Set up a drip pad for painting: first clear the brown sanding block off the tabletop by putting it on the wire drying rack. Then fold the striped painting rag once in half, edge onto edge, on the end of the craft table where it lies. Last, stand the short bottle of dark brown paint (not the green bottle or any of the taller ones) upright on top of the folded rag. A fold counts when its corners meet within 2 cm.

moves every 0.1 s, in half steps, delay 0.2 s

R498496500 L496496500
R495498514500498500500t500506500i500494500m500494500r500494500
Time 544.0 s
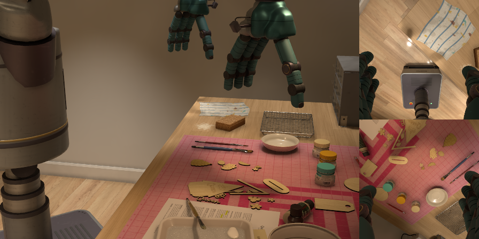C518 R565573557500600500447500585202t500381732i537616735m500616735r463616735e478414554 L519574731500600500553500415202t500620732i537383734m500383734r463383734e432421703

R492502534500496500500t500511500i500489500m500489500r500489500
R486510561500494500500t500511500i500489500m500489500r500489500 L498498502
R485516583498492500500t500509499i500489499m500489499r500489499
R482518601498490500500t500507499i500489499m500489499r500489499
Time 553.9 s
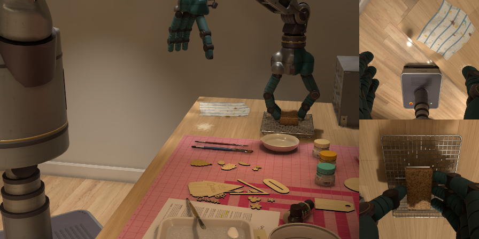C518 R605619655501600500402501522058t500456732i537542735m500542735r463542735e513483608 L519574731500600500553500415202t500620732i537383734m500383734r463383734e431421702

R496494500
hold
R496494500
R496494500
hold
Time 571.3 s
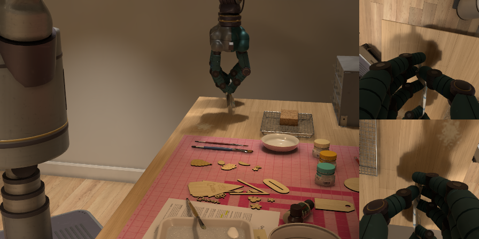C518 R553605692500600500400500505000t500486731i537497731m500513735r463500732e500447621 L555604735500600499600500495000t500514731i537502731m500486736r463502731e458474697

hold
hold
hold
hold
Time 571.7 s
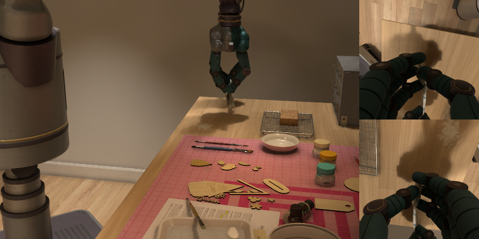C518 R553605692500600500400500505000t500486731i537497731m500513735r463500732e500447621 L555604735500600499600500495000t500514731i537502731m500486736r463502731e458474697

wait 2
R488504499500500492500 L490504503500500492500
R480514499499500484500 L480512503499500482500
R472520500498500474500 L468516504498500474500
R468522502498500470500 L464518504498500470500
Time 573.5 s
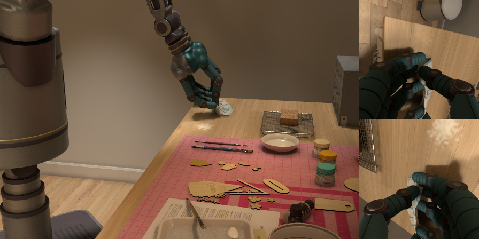C518 R534622693553585497415553504000t500487731i537497731m500514735r463500731e454443676 L536622736552585498585448495000t500513731i537503731m500486736r463503731e429453742

R480510497498500492500 L484504499497500490500
L496498500
R498498496
hold
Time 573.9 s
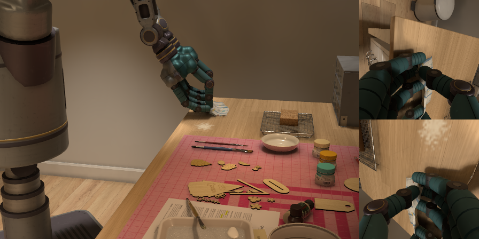C518 R530624693559580497420559504000t500487731i537497731m500514736r463500731e452446680 L532623736558581498581441495000t500513731i537503731m500486736r463503731e421460754

hold
R496496498t500516493r500499499 L496494498t500486494i500499501m500514495r500500499
R496494498t500504496i500511502m500496497r500509501 L496492498t500510501i500477506m500491500r500477506
R494492496t500486500i500529504m500513499r500523503 L494490500t500542505i500438508m500454502r500439508
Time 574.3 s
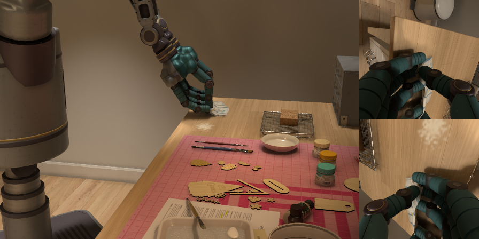C518 R529624694559581497419559504000t500487731i537497731m500514736r463499731e452446680 L532623736558581497581441496000t500513731i537502731m500486737r463503731e420460755

R494490498t500478501i500538504m500515499r500529503 L494490498t500567504i500418504m500432499r500418504
R494490500t500473502i500529502m500519500 L494492498t500569500r500437499
R494492498i500518500m500516500r500520501 L490496497i500459497m500458497r500462497
R494494498t500490500i500508500 L484512497i500471496m500468496r500474497
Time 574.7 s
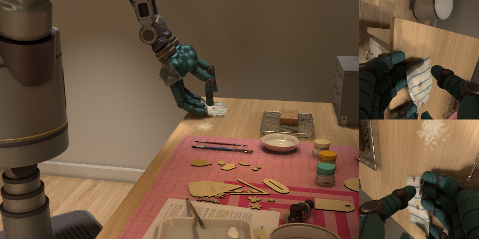C518 R528623693559581497419559504030t500469731i537530735m500527734r463526734e451445680 L532619737559581497580441495099t500566736i537439738m500439737r463439738e419457755

R494492500 L484514495i500472496m500469496r500472496
R484472501t500499500 L476496497i500484497m500465495r500468495
R474452498 L464474498i500498500m500464495r500467495
R468432496 L466450506500500500500i500504501m500493499r500477497
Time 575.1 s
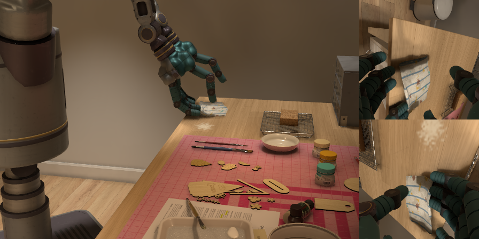C518 R526621694559581497419559504050t500460732i537538735m500537734r463537735e450442679 L530618737558582497582442496150t500589732i537408734m500411734r463420735e418454754

R469424490e461442482 L473434514500500506500m500510502r500504501
R477426481e463442478 L485444523501502516500m500515503r500513503
R485432475e471448474 L498456530501502522500m500510502r500513503
R494436470e478448471 L508458535502500526500m500505501
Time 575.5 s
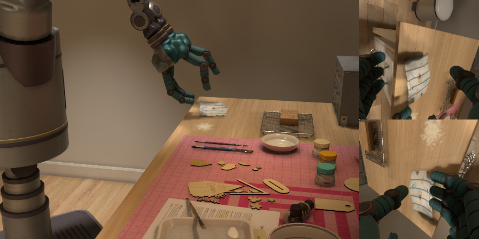C518 R520606692559581497419559504050t500460732i537538735m500538734r463538735e442429674 L523608740554584496584446496153t500589732i537411735m500407733r463405733e414442750

R497442452502506504500e492448459 L508454543502500530500e571452376
R500448430504512508500e509448444 L509446547504500532500e571470378
R509462408505518514500e530454434 L507442554506500536500r500501500e573492386
R514482395507522518500e544464432 L511440557508498539500e574514400
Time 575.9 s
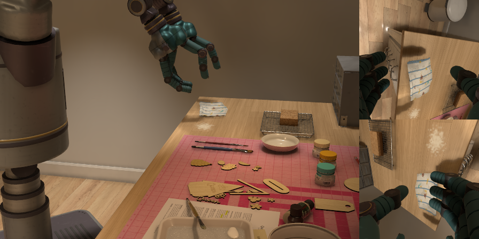C518 R519594683556583497418556508050t500460732i537538735m500538734r463538735e441416663 L524599749537593495593462495150t500590732i537412735m500412734r463412735e425431730

R521494385507524518500e552474431 L513442559508498539500
R519496385509524519500e548480433 L511446557508500537500
R517496387509524521500e537484442 L505456546506500530500
R514494391507522518500e540486438 L504466532507500522500
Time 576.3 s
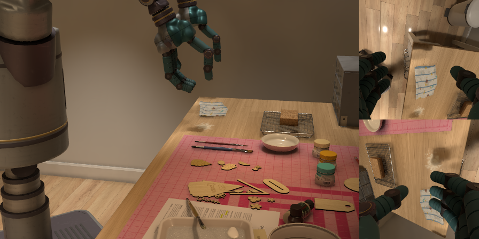C518 R523591661544590494414544524050t500460732i537538735m500538734r463538735e451408646 L525588761511599496599489495150t500590732i537412735m500412734r463412735e437436716

R514496399507520516500e548490429 L501480518505500512500
R509498412505518514500 L500490506
R508498424503516512500
R506498430503514512500
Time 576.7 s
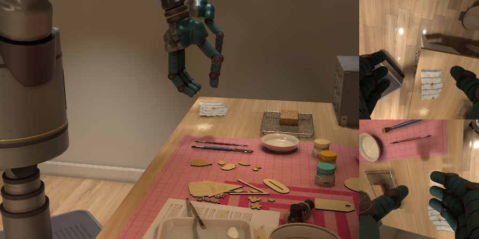C518 R526591640532595495413531539050t500460732i537538735m500538734r463538735e460404629 L525583766500600498600500495150t500590732i537412735m500412734r463412735e441443715

R508498432505514512500
R510496432505514512500e544506390
R510494432505514512500e534508404
R510494428507514512500e530510402
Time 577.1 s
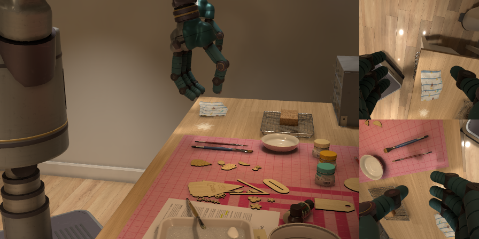C518 R528591625523597494416523549050t500460732i537538735m500538734r463538735e470403606 L525583766500600499600500495150t500590732i537412735m500412734r463412735e441442714

R511494418507516514500e528512397
R511496414509516515500e524514401
R513494419509516515500e517516411
R511496420507516512500
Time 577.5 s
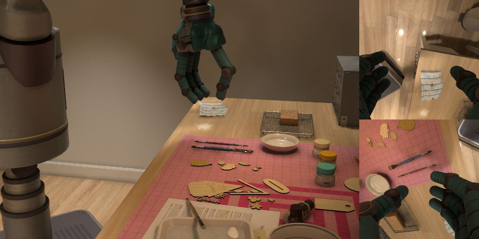C518 R530590609513599497420512559050t500460732i537538735m500538734r463538735e474404586 L525583766500600499600500495150t500590732i537412735m500412734r463412735e441442714

R513496423507516512500
R515496419507516514500
R515494415507516514500
R517496409507516512500
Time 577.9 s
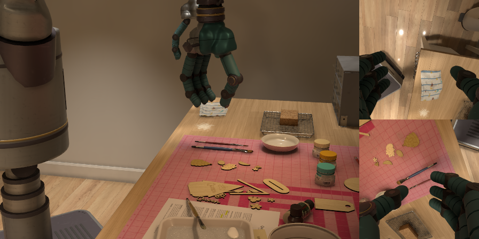C518 R533590592502600501427501568050t500460732i537538735m500538734r463538735e475408568 L525583766500600499600500495150t500590732i537412735m500412734r463412735e441442714

R522496399506516508500
R524498393502514504500
R524498391500510500500
R526498393500510498500
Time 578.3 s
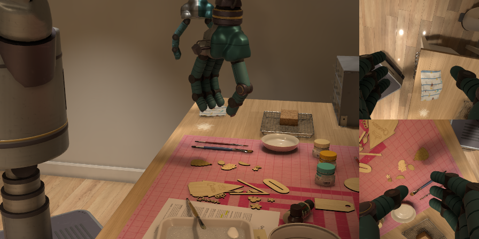C518 R538590571495600505435493576050t500460732i537538735m500538734r463538735e476412555 L525583766500600499600500495150t500590732i537412735m500412734r463412735e441442714

R528496393500510498500
R530496394498510498500
R530496394498510498500
R530498396498510498500e514528473
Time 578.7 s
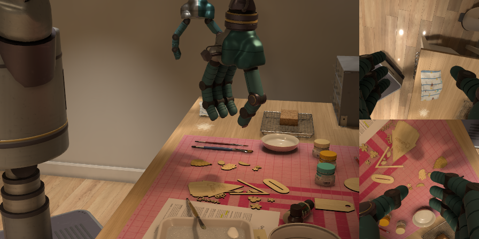C518 R545590548495600507441492580050t500460732i537538735m500538734r463538735e476417545 L525583766500600499600500495150t500590732i537412735m500412734r463412735e441442714

R530498396498510498500
R530496396496510498500
R528496393496510498500
R528498395498510496500
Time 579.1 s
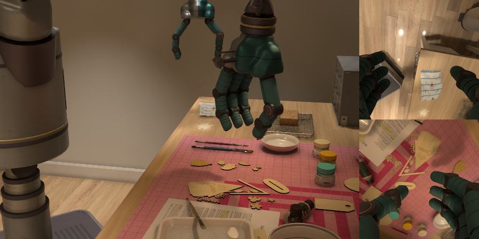C518 R552590526495600507447492584050t500460732i537538735m500538734r463538735e478423537 L525583766500600499600500495150t500590732i537412735m500412734r463412735e441442714

R530498394498510496500
R530498396496510496500
R530496396496508498500
R530496396496510498500
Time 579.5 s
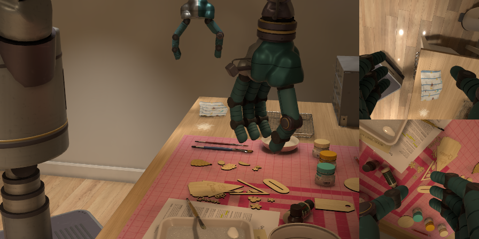C518 R559590503496600507453492588050t500460732i537538735m500538734r463538735e480432529 L525583766500600499600500495150t500590732i537412735m500412734r463412735e441442714

R530498396498510498500
R528498401496510496500
R525498409496508496500
R520496431496506496500
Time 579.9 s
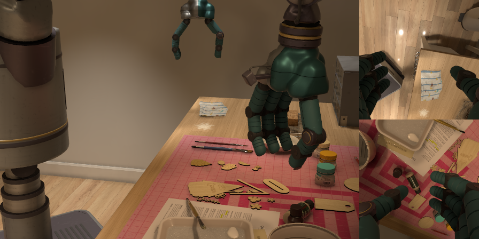C518 R566590481496600508459491591050t500460732i537538735m500538734r463538735e484446521 L525583766500600499600500495150t500590732i537412735m500412734r463412735e441442714

R513498453496504498500
R505498476
R500496494
hold
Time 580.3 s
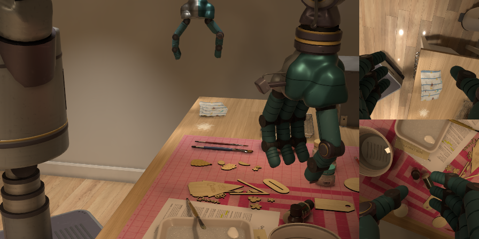C518 R569590470496600508462492592050t500460732i537538735m500538734r463538735e485455517 L525583766500600499600500495150t500590732i537412735m500412734r463412735e441442715

hold
R496496502
hold
hold
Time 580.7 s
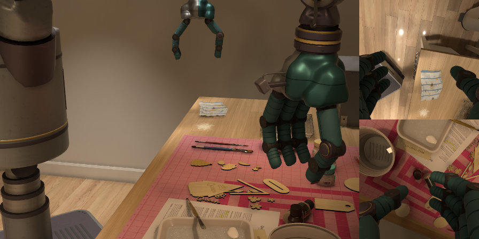C518 R569590469497600506462493592050t500460732i537538735m500538734r463538735e485454517 L525583766500600499600500495150t500590732i537412735m500412734r463412735e441442715

R500496502 L498496502
hold
hold
L498498500
hold
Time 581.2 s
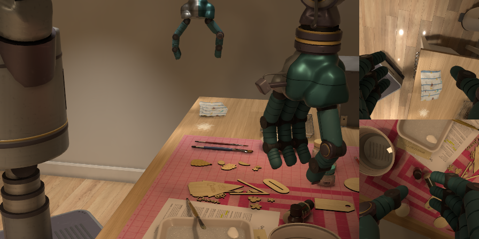C518 R570590470497600506462493592050t500460732i537538735m500538734r463538735e485454517 L525583766500600499600500495150t500590732i537412735m500412734r463412735e441443715

L498498498t500497500i500504500m500505500r500504500
L501502488t500491500i500509500m500510500r500509500
L504508474t500489500i500512500m500513500r500512500
L506514460500500502500t500490500i500512500m500513500r500512500
L509518452i500512500m500513500r500512500
L511522443t500495500i500512500m500513500r500512500
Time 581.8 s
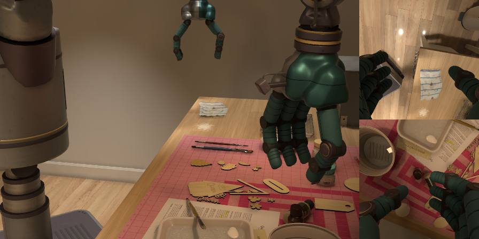C518 R570590470497600506462493592050t500460732i537538735m500538734r463538735e485454517 L526585763500600499600500495131t500582732i537421735m500423734r463422735e443443712

L514524437502502502500t500494500i500512500m500513500r500512500
L516524435t500492500i500512500m500512500r500512500
L516526435500500502500t500491500i500512500m500512500r500512500
L516526435500500502500t500490500i500512500m500512500r500512500
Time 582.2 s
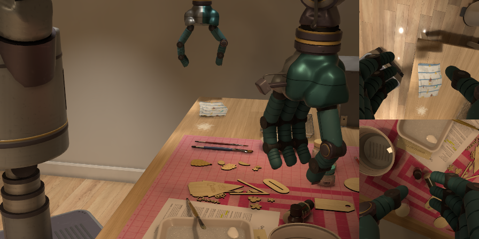C518 R570590470497600506462493592050t500460732i537538735m500538734r463538735e485454517 L530590750499600500600501495110t500576732i537435735m500438734r463436735e447445704

L516526435500500502500t500488500i500512500m500512500r500512500
L514524433500500502500t500488500i500512500m500512500r500512500
L514524435t500488500i500512500m500511500r500512500
L516526435500500500500t500488500i500512500m500511500r500512500
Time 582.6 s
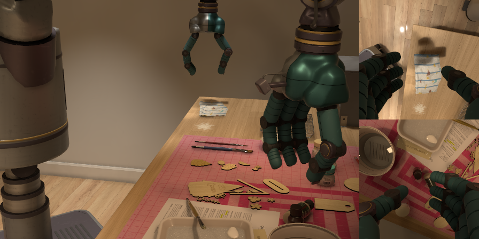C518 R570590470497600506462494592050t500460732i537538735m500538734r463538735e485454518 L534597736496600500600504495085t500565732i537450735m500452734r463450735e451449696

L516526435500500502500t500488500i500512500m500511500r500512500
L516526433t500488500i500512500m500511500r500512500
L516524435t500488500i500512500m500511500r500512500
L514524435500502500500t500488500i500512500m500511500r500512500
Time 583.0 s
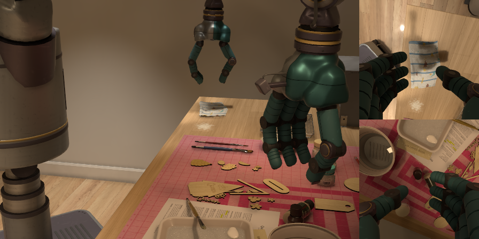C518 R570590469497600506462494592050t500460732i537538735m500538734r463538735e485454518 L538603721495600500600505495058t500551732i537464735m500465734r463464735e455455688

L514526435500502502500t500488500i500511500m500510500r500511500
L514526435t500488500i500505500m500504500r500505500
L514526437500500500500t500488500i500504500m500504500r500504500
L513524445500500500500t500488500
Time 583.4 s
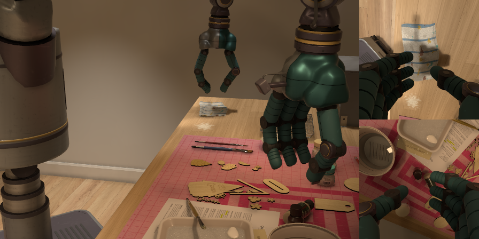C518 R570590469497600506462494592050t500460732i537538735m500538734r463538735e485454518 L541609707493600500600507494032t500538732i537478735m500478734r463478735e458461680

L511524455t500498499i500503499r500503499
L506528470t500499500i500501500m500500501r500501500
L501532484t500495500m500501500
L498534494t500493498i500502499m500502499r500502499
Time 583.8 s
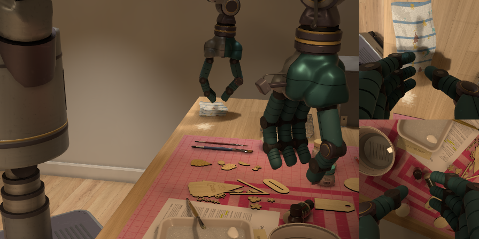C518 R570590469497600506462493592050t500460732i537538735m500538734r463538735e485454518 L545615696492600501599508495019t500528732i537480734m500480734r463481734e460468674

L498532500t500499500i500501500m500501500r500499500
L496530502t500498500i500499500r500499500
L496522502t500497500i500502500m500502500r500501500
L498508500t500501501i500499500m500499500r500499500
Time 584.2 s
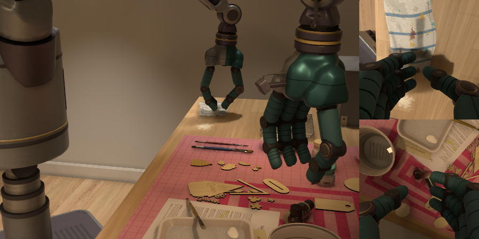C518 R570590469497600506462493592050t500460732i537538735m500538734r463538735e485454518 L545623695492600500599508494015t500524731i537481734m500481734r463481734e461474674

Lt500499500
Lm500499500r500499500
Lt500499500
hold
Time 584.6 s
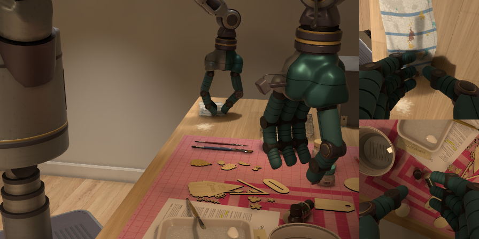C518 R570590470497600506462493592050t500460732i537538735m500538734r463538735e485454518 L545626695492600500600508494015t500523732i537481734m500480735r463480734e462474674

L496502496
L496506494
L496506494
L496504498
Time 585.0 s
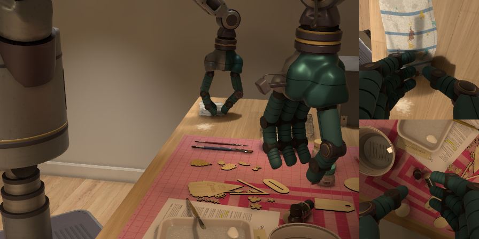C518 R570590470497600506462493592050t500460732i537538735m500538734r463538735e485454518 L545627694492600500600508494013t500522731i537480734m500480735r463480734e462475674

Lt500501501
hold
L494502500
Lt500503502
L494502500500500502500
hold
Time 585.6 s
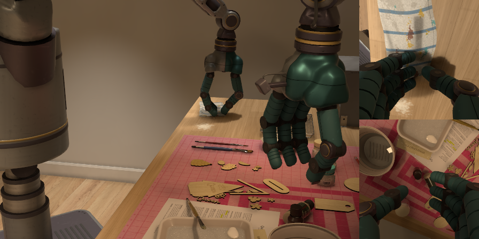C518 R570590470497600506462493592050t500460732i537538735m500538734r463538735e485454518 L545627694493600500600507494012t500521731i537480734m500480735r463480734e462475674

Lt500504501
hold
Lt500498501i500503500m500504500r500503500
L494502500t500496501i500504500m500505500r500504500
L492502500i500504500m500505500r500504500
Lt500495500i500505500m500505500r500504500
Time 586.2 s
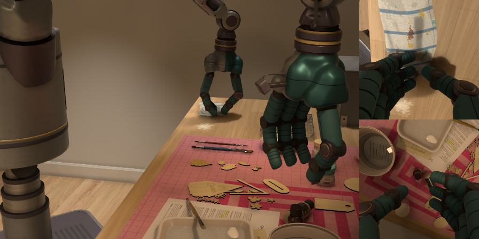C518 R570590470497600506462493592050t500460732i537538735m500538734r463538735e485454518 L545627694493600501600507494010t500521732i537481734m500482735r463481734e462475674

L490502501t500495500i500505500m500505500r500504500
Lt500495500m500505500r500504500
L492500502t500496500i500505500m500505500r500504500
L492500502t500496500i500505500m500506499r500504500
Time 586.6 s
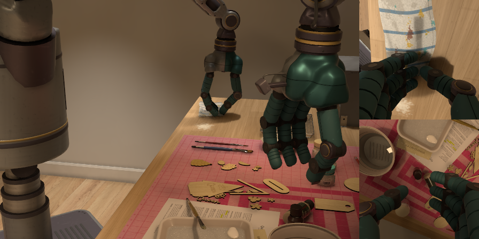C518 R570590469497600506462493592050t500460732i537538735m500538734r463538735e485454518 L544627694493600500600507494000t500514731i537487734m500488735r463486734e462474674

L490502501t500495500i500505500m500507499r500504500
Li500505500r500505500
Lt500495500r500505500
Lt500497499i500501500m500505498r500501500
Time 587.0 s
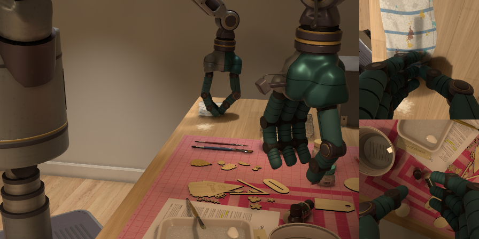C518 R570590470497600506462493592050t500460732i537538735m500538734r463538735e485454518 L544627694493600500600507494000t500512732i537492735m500489736r463490734e461473674

Lt500489495i500504498m500510496r500503498
L494502502t500482491i500508496m500514494r500507496
L494498502t500479490i500509496m500517493r500509496
L494492502
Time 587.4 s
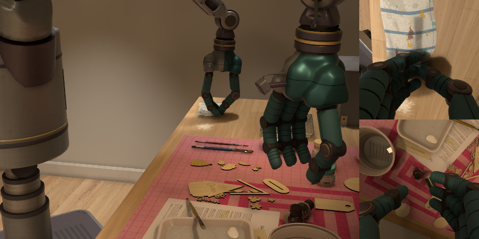C518 R570590470497600506462493592050t500460732i537538735m500538734r463538735e485454518 L544627694493600500600507494000t500511732i537496734m500488737r463494733e462474674

L496486502r500503499
L498484500
Lm500518493
hold
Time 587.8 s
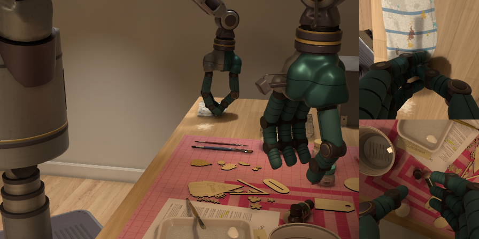C518 R570590470497600506462493592050t500460732i537538735m500538734r463538735e485454518 L543625694492600500600508494000t500508731i537503731m500487737r463502730e461472673

hold
Lt500503500i500488504m500504497r500489504
L496490502t500505501i500486505m500503498r500488505
L496468502t500522504i500478506m500485501r500471507
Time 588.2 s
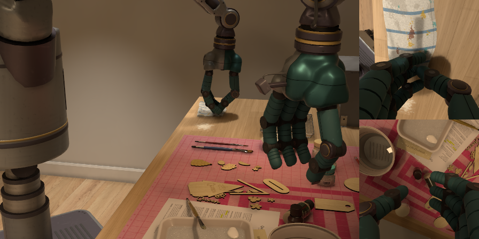C518 R570590470497600506462493592050t500460732i537538735m500538734r463538735e485454518 L543625693492600500600508494000t500508731i537503731m500487737r463502730e461472673

L498442506t500541504i500447505m500460502r500453505
L493422522t500558500i500444501m500440499r500437500
L485418545500500500500t500546499i500444498
L478432573498500498500i500468496r500472497
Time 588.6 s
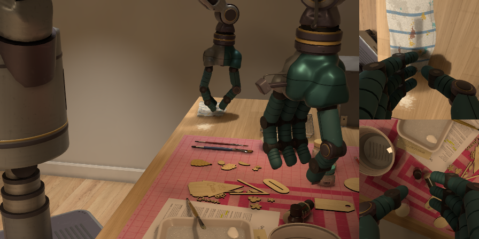C518 R570590470497600506462493592050t500460732i537538735m500538734r463538735e485454518 L543617694493600501600507494042t500535736i537466738m500464738r463464738e459464674

L474450595t500520497m500487498r500487498
L472460605498498500500
R498496502 L472458605498498498500t500509498r500496499
L472456603
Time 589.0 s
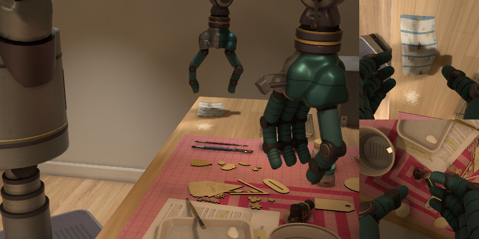C518 R569590469497600506462493592050t500460732i537538735m500538734r463538735e485454517 L539605711495600500600505494121t500574733i537423735m500425735r463425735e455453684

L472456603500500498500
L472458601500500498500
L472460601
L472458601500498498500
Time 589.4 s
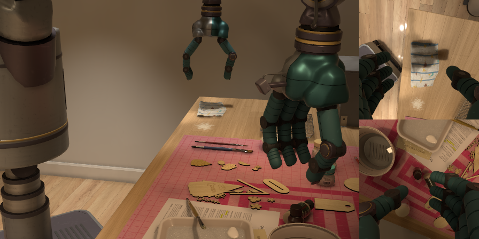C518 R570590470497600506462493592050t500460732i537538735m500538734r463538735e485454517 L534596733497600499600503495129t500580732i537423735m500423735r463422735e450447696

L472458601500498496500
L472460597
L475464587500500498500
L482472565
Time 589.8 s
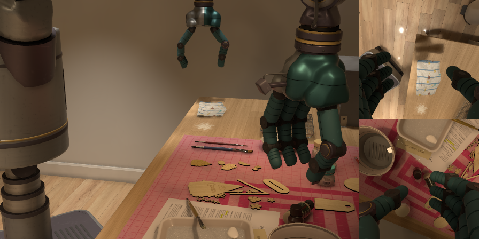C518 R570590470497600506462493592050t500460732i537538735m500538734r463538735e485454517 L528588754499600499600501495130t500581732i537423735m500423735r463422735e445444708

L487482543
L493490518
L496496506
hold
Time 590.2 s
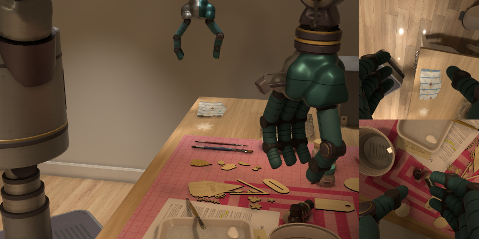C518 R570590470497600506462493592050t500460732i537538735m500538734r463538735e485454517 L525583767500600498600500495130t500581732i537423735m500423735r463422735e442444714

hold
hold
hold
hold
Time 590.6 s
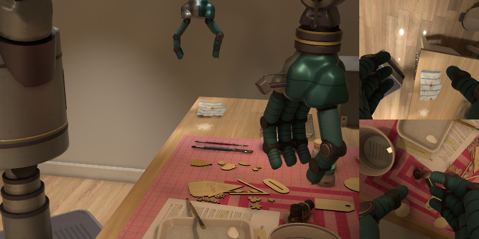C518 R570590470497600506462493592050t500460732i537538735m500538734r463538735e485454517 L525583767500600499600500495130t500581732i537423735m500423735r463422735e442444713

L498496498
hold
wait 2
R496516502t500503500i500497500m500497500r500496500
R494540502500502498500t500505500i500495500m500496500r500495500
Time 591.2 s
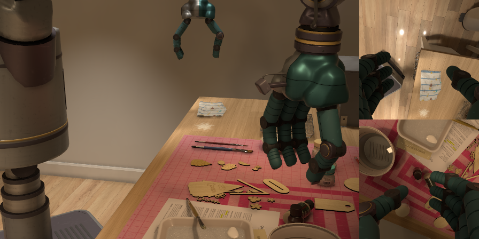C518 R570590470497600506462493592050t500460732i537538735m500538734r463538735e485454517 L525583766500600499600500495130t500581732i537423735m500423735r463422735e442443713

R492562502m500496500
R492568500t500502500i500499500m500499500r500499500
R494566500t500505498i500497499m500497499r500497499
R496556500t500501500i500499500m500500501r500499500
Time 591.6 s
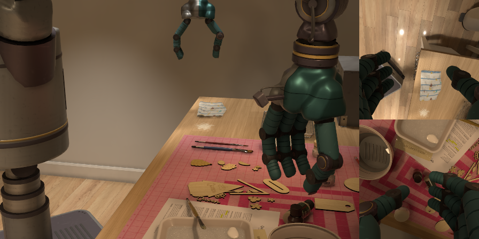C518 R569600470498600507463493593042t500464732i537533734m500534734r463533735e487461516 L525583766500600499600500495130t500581732i537423735m500423735r463422735e442443713

R496544500498500498500t500503500i500498500m500499500r500498500
R496536502t500504500i500498500m500498500r500497500
R498518502t500499501i500501500m500499500r500501500
R498504502i500501500
